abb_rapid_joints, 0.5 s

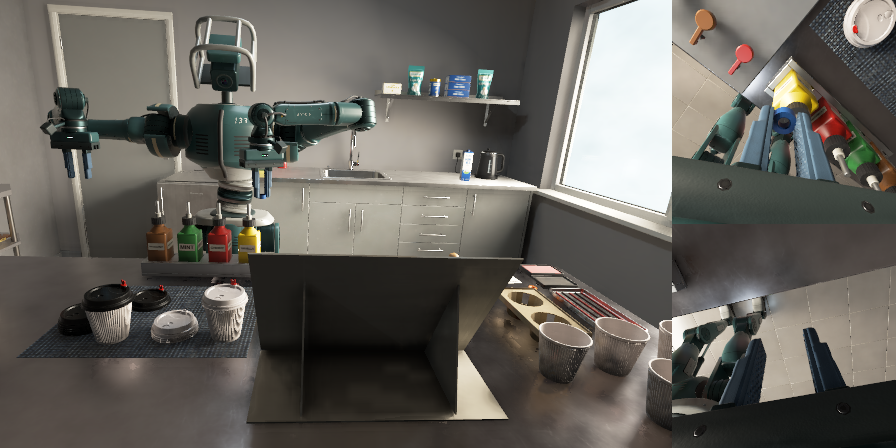R joints 115 95 -94 131 -77 107 38, 278 -379 262, 0 0 -100, 1 -100 0, 36. L joints 112 45 -102 119 106 -87 100, 381 160 245, 0 1 -100, 48 -88 0, 20. Torso joints 507. Base. Camera 1457 290 467, -96 7 -27, 6 100 5
T_ROB_R: MoveAbsJ [115.1,95.3,-93.8,131.4,-77.3,107.5,37.7], vmax, fine, tool0;
T_ROB_R: g_MoveTo 35.7;
T_ROB_L: MoveAbsJ [112.4,45.4,-101.7,118.7,105.6,-86.8,100.1], vmax, fine, tool0;
T_ROB_L: g_MoveTo 19.6;
Set_torso [506.8];
Set_base [0.0,0.0,0.0];

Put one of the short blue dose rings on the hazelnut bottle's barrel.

T_ROB_R: MoveAbsJ [115.0,95.3,-93.8,131.4,-77.3,107.4,37.6], vmax, fine, tool0;
T_ROB_L: MoveAbsJ [110.1,22.3,-98.0,109.1,107.7,-83.9,101.0], vmax, fine, tool0;
T_ROB_L: g_MoveTo 0.2;
Set_base [0.0,0.2,0.0];
